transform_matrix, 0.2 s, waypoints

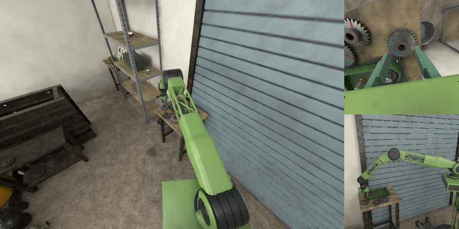R 1084 191 67, 0 0 -100, 80 59 0, 60. Base. Head -5 46. Camera 20 188 977, 69 -6 -72, -9 -100 0
matrix: -0.593 0.805 -0.003 1.084 0.805 0.593 -0.003 0.191 -0.001 -0.004 -1.000 0.067; gripper: 0.060
base: 0.000 0.000 0.000
head: -0.087 0.803

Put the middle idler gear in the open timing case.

matrix: -0.591 0.807 -0.001 1.084 0.807 0.591 -0.001 0.191 0.000 -0.002 -1.000 0.059
base: 0.000 0.000 0.001
head: -0.074 0.803
